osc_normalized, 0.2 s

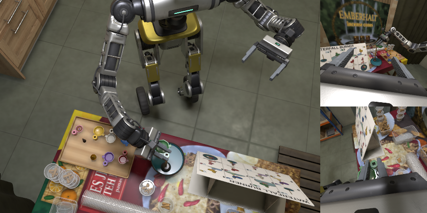R 585 -196 974, 44 60 -67, 81 -59 0, 20. L 398 200 1128, 52 -84 -13, -85 -51 -13, 110. Camera 821 -287 2070, -36 10 -93, 26 97 0

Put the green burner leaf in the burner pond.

[0.004, 0.009, -0.045, 0.000, 0.000, 0.000, 1.00, 0.000, 0.000, 0.000, 0.000, 0.000, 0.000, -1.00]
